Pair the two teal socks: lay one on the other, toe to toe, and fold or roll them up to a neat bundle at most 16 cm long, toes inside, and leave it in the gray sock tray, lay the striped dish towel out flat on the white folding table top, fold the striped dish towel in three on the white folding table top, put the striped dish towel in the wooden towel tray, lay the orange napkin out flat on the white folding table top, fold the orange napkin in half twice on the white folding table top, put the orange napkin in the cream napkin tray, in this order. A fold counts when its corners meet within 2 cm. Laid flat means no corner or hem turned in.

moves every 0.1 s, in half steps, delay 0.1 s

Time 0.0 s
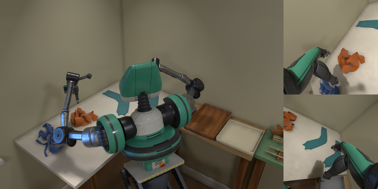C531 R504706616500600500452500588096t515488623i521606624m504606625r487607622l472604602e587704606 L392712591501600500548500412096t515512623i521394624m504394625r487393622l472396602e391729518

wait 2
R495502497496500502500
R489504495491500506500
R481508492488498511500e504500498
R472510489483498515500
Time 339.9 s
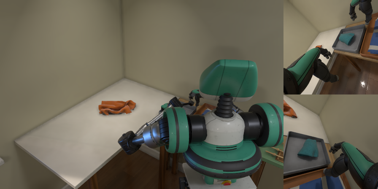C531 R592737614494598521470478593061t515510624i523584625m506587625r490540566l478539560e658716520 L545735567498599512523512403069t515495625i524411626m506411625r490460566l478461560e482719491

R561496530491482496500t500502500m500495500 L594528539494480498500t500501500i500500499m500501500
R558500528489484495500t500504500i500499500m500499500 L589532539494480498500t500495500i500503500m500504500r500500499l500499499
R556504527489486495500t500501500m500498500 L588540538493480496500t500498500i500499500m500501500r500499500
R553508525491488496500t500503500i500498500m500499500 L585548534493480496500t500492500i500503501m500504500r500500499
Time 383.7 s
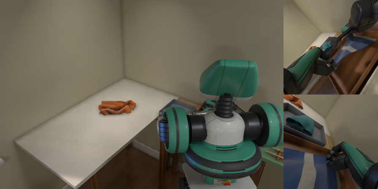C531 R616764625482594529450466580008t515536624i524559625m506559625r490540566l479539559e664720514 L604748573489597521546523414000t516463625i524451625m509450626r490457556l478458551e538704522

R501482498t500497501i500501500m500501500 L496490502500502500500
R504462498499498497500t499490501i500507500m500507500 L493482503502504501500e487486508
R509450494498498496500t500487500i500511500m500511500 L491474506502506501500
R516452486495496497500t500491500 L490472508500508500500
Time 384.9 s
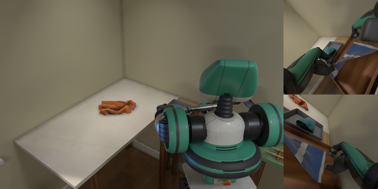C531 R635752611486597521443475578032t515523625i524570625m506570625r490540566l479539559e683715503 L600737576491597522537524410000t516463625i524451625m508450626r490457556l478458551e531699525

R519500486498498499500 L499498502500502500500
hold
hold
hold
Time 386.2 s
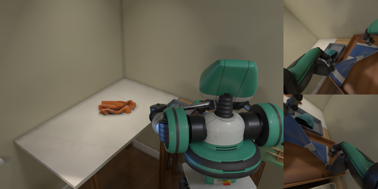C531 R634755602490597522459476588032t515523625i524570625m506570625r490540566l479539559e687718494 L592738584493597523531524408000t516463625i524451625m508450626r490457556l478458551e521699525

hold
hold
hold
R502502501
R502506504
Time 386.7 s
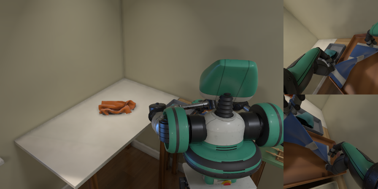C531 R634755601490597522460476588032t515523625i524570625m506570625r490540566l479539559e687718494 L592739585493597523530524408000t516463625i524451625m508450626r490457556l478458551e520698526

R504508505
R506508506498500499500
R504508505
R501508503 L498500499
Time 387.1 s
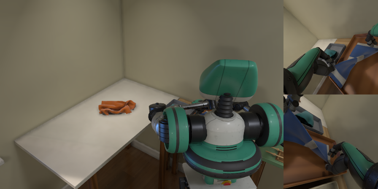C531 R635757602491597522460476589032t515523625i524570625m506570625r490540566l479539559e687719494 L592739585493597523530524408000t516463625i524451625m508450626r490457556l478458551e520698526

R501510503
R501510503
R499510502
R498510499
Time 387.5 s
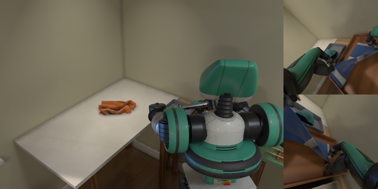C531 R635759603491597522460477589032t515523625i524570625m506570625r490540566l479539559e686719495 L591739585493597523530524408000t516463625i524451625m508450626r490457556l478458551e520698525

R498510499
R500508500
hold
hold
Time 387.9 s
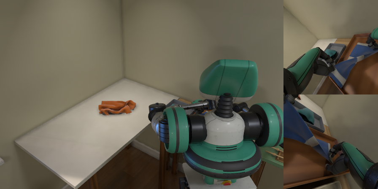C531 R635762603491597522460476589032t515523625i524570625m506570625r490540566l479539559e685720495 L591739585493597523530524408000t516463625i524451625m508450626r490457556l478458551e520698525

hold
R497502501t500508500i500495500m500495500
R496504500500502500500
R496504500t500508499i500495500m500495500
R496504500t500506499i500495500m500495500
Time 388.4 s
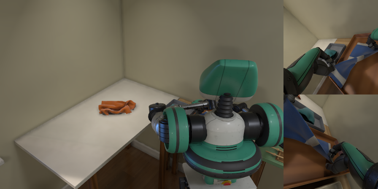C531 R634762603491597522461476589021t515530625i524565625m506566625r490540566l479539559e684721495 L591739585493597523530524408000t516463625i524451625m508450626r490457556l478458551e520698525

R497502501t500505500i500495500m500495500
Ri500495500m500495500
Rt500503500i500495500m500495500
Rt500505500i500495500m500495500
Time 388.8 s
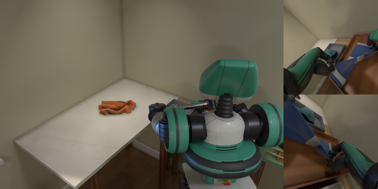C531 R634763603491597522461476589010t515535625i524560625m506560625r490540566l479539559e684721495 L591739585493597523530524408000t516463625i524451625m508450626r490457556l478458551e520698525

Rt500505500i500495500m500495500
Rt500505500i500495500m500495500
Rt500505500i500494500m500494500
Rt500507500i500494500m500494500
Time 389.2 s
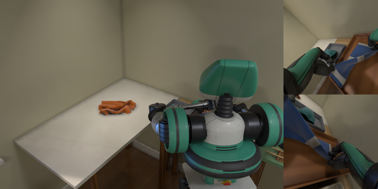C531 R634763603491597522461476589000t515539625i524554626m506555626r490540566l479539559e684721495 L591739585493597523530524408000t516463625i524451625m508450626r490457556l478458551e520698525

Rt500507499i499493498m500493499
Ri499496499m500497499
Rt501514496i498492497m499491496l500500499
Rt501522493i497490496m499489494r500500497l500500498
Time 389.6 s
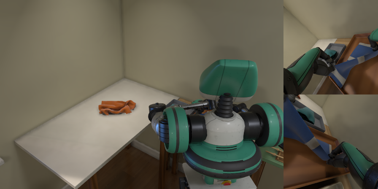C531 R634763603491597522461476589000t515538626i524551626m507552627r490540566l479539559e684721495 L591739585493597523530524408000t516463625i524451625m508450626r490457556l478458551e520698525

Rt502525491i496487495m498487493l500500497
Rr500500497
Rr500500497l501501497
Rr500500497
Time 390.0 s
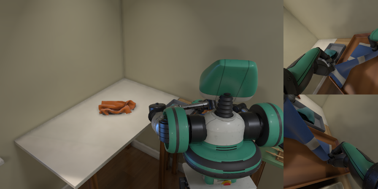C531 R634763603491597522461476589000t514540626i525550626m503551626r490540563l479539556e684721495 L591739585493597523530524408000t516463625i524451625m508450626r490457556l478458551e520698525

Rr500500497l501501498
R500492500502498501500r500500497l500500498 L498496499
R501478503502496501500l500500498 L496490495
R502458504502494501500r500501498l500500498 L493480493502502501500
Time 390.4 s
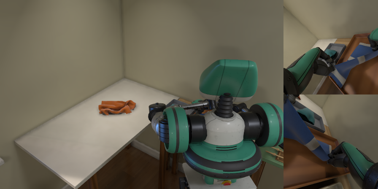C531 R634762603490597522460476589000t514540626i525550626m502550626r490540559l479540553e684721495 L591738584493597523530524408000t516463625i524451625m508450626r490457556l478458551e520698525

R503442507502492501500r500501498l500501498 L491474492
R503434507502490501500 L492470490502502501500
R503432502502490501500r499501499l500501499 L493470488502502501500
R502430501502492504500l500501499 L495472490503502502500
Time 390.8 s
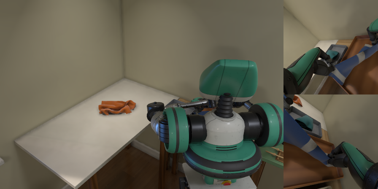C531 R634747604488597523454474585000t514540626i525550626m502550626r490541557l479541551e688715497 L590732582493597525529526408000t516463625i524451625m508450626r490457556l478458551e517696526

R503430502501492506500r499502499 L497476491503502499500
R503428502501492506500 L497476491504502498500
R503428499502494504500 L497476491504504498500
R503430499501494503500 L497472491
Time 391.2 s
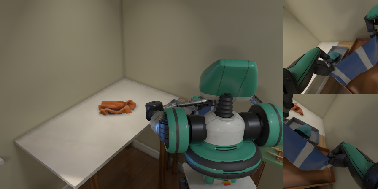C531 R635734605484596523451472583000t514540626i525550626m502550626r490542556l478542551e689712499 L589727581494596528527528408000t516463625i524451625m508450626r490457556l478458551e516695526

R502430501501494503500 L495468492503502499500
R503430499502496504500 L497462493504502500500e491480503
R502430497504498505500 L495452492506502502500
R503428492507502504500 L495442492506502502500
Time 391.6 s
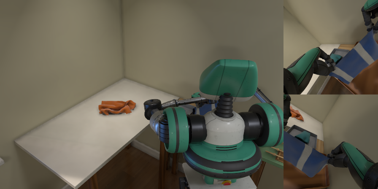C531 R634718604480595524449469580000t514540626i526550626m502550626r490543556l478542550e691707502 L589718579495595531526531409000t516463625i524451625m509450626r490457556l478458551e514691527

R502430489507504504500 L495434492506504502500
R502430489507504504500 L495428492506504502500e497466508
R503430488507502504500e513478501 L495426492508502503500
R501432487507502504500 L494428491507502504500
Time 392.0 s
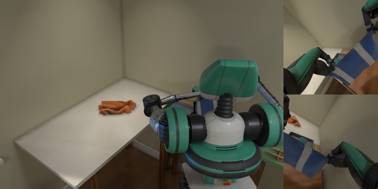C531 R634704602478593529452464580000t514540626i526550626m502550626r490543556l478542550e694703501 L588703578495593536523537410000t516463625i524451625m509450626r490457556l478458551e513684528

R503430485507504504500 L496432488505504503500
R502430482507506504500 L496434488506504502500
R500432481507504504500 L494434487508504503500
R500436481505504503500 L493438486508504503500e494466501
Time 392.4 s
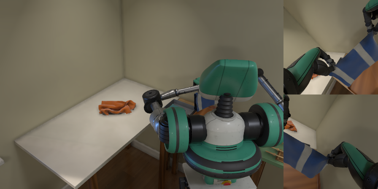C531 R634691599477591534456459580000t514540626i526550626m502550626r490543556l478542550e695700501 L588691576495591541520541411000t516463625i524451625m509450626r490457556l478458551e513680529

R500440481505504503500 L494444487506504502500
R501450484505504503500 L494452487504502500500
R501462487 L495466490503502502500
R503476492502502501500 L496478495
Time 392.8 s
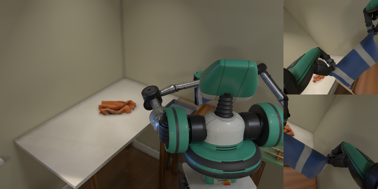C531 R634680595476589538459455579000t514540626i526550626m502550626r490543556l478542550e696697502 L587679573495589545518545412000t516463625i524451625m509450626r490457556l478458551e512674529

R502488497 L498490499
hold
R502498501
hold
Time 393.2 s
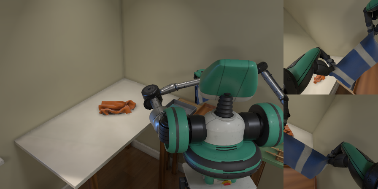C531 R634678594476589539459455579000t514540626i526550626m502550626r490543556l478542550e697696502 L587677573495589545517545413000t516463625i524451625m509450626r490457556l478458551e512673529

hold
hold
hold
hold
hold
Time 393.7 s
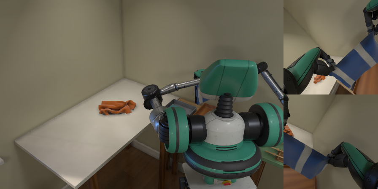C531 R634678594476589539459455579000t514540626i526550626m502550626r490543556l478542550e697696502 L587677573495589545517545413000t516463625i524451625m509450626r490457556l478458551e512673529

hold
hold
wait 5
R492498495502502501500 L488500497500502500500
R483498486501504503500 L477500495500504500500
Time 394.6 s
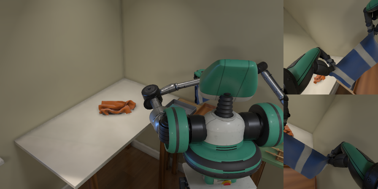C531 R634678594476589539460455579000t514540626i526550626m502550626r490543556l478542550e697696502 L586677573495589545517545413000t516463625i524451625m509450626r490457556l478458551e511673529

R478498483499504502500 L473502494500504500500
R479498484500504500500 L476502494500504500500
R487498491 L485500497
hold
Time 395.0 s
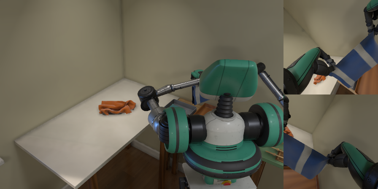C531 R630677591477589540462454580000t514540626i526550626m502550626r490543556l478542550e696696502 L582678572497589546515546412000t516463625i524451625m509450626r490457556l478458551e506674527

L500500500
hold
hold
hold
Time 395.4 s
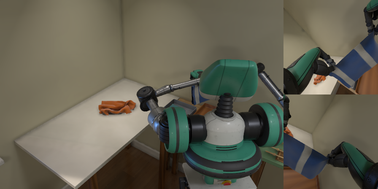C531 R629677591477589540462454580000t514540626i526550626m502550626r490543556l478542550e696696502 L581678572497589546514546412000t516463625i524451625m509450626r490457556l478458551e506674527

hold
hold
B501500502
B504502510
B508504521
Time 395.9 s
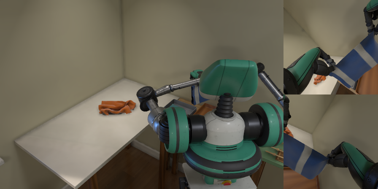C531 R629677591476589540462454580000t514540626i526550626m502550626r490543556l478542550e696696503 L581677572496589546515546412000t516463625i524451625m509450626r490457556l478458551e506674527

B512507532
B516509542
R496500502 B519511551
B522512559
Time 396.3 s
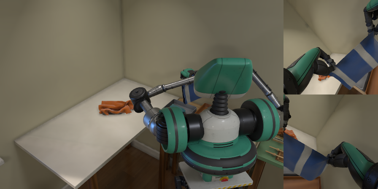C531 R610677601472589537454454576000t514540626i526550626m502550626r490543556l478542550e688697517 L564677577492589545524546414000t516463625i524451625m509450626r490457556l478458551e496674524

B525514566
B527516572
B528517576
B529517579
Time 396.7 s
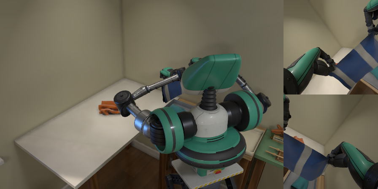C531 R566678615464589529437454563000t514541626i526550626m502550626r490543556l478542550e659696554 L527678580481589542543546422000t516463625i524451625m509449626r490457556l478458551e471674512

B529517580
B529517578
B528517576
R501498498 B527516572
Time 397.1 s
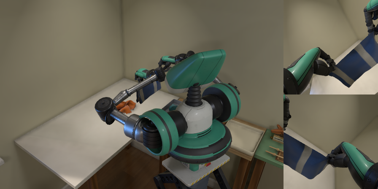C531 R524678618459589521425454549000t514541626i525550626m502550626r490543556l478542550e633696575 L494678576473589537559546433000t516463625i524451625m509449626r490457556l478458551e456674500

B525514566
B522512559
B519511551
B516509542
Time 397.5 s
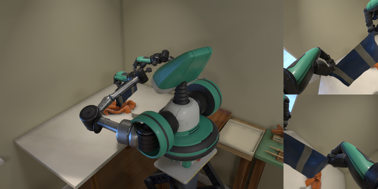C531 R486678613456589513417454533000t514541626i525550626m502550626r490543556l478542550e600696592 L464678566467589531571545446000t516463625i524451625m509449626r490457556l478458551e441674483

B512506532
B508504521
B504502510
hold
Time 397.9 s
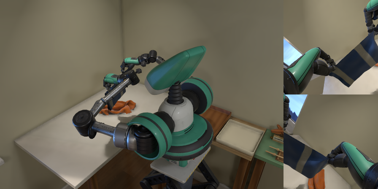C531 R470678608455589509415454526000t514541626i525550626m502550626r490543556l478542550e582696598 L452678560464589528575545452000t516463625i524451625m509449626r490457556l478458551e435674474

hold
hold
hold
hold
